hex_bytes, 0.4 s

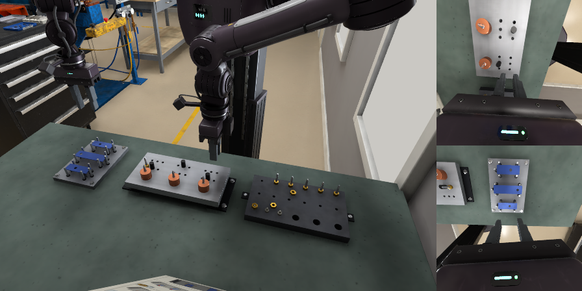R -389 388 697, 0 100 0, -99 0 16, 34. L -9 457 554, 0 100 0, 27 0 96, 16. Base. Camera 571, 0 61 79, 100 0 0

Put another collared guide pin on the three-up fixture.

8007FB7FE800800800B034078707F8800800800DBB800800800
